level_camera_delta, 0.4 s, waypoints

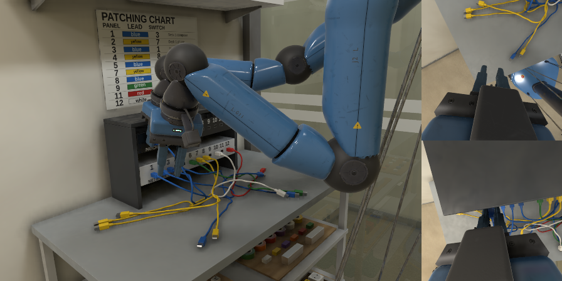R -175 232 966, -29 92 27, 69 0 73, 14. L -93 219 665, -23 92 32, 96 17 20, 24. Base. Camera 437, -1 24 97, 100 4 0

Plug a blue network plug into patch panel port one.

R502499498500500499510 L501499499500500500511 B500500500
